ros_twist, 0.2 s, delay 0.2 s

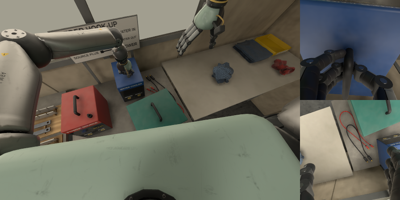R 490 -274 549, 0 0 -100, 0 100 0, 126, tips 0 -75 145, 23 74 147, 0 74 147, -23 74 147. L 646 84 265, 25 4 -97, -19 98 -1, 0, tips 0 5 143, 23 -16 146, 0 -6 146, -23 -13 146. Base. Camera 119 -11 843, 44 -7 -90, -15 -99 0

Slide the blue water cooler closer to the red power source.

right_twist: {linear: {x: 0.002, y: -0.004, z: -0.002}, angular: {x: 0.00, y: 0.00, z: 0.00}}
right_gripper: {position: 0.126}
right_thumb: {thumb_x: 0.000, thumb_y: 0.000, thumb_z: 0.000}
right_index: {index_x: 0.000, index_y: 0.000, index_z: 0.000}
right_middle: {middle_x: 0.000, middle_y: 0.000, middle_z: 0.000}
right_ring: {ring_x: 0.000, ring_y: 0.000, ring_z: 0.000}
left_twist: {linear: {x: -0.007, y: 0.048, z: -0.001}, angular: {x: -0.01, y: -0.03, z: -0.18}}
left_gripper: {position: 0.001}
left_thumb: {thumb_x: 0.000, thumb_y: 0.000, thumb_z: 0.000}
left_index: {index_x: 0.000, index_y: 0.000, index_z: 0.000}
left_middle: {middle_x: 0.000, middle_y: 0.000, middle_z: 0.000}
left_ring: {ring_x: 0.000, ring_y: 0.000, ring_z: 0.000}
cmd_vel: {linear: {x: 0.001, y: 0.000}, angular: {z: -0.01}}
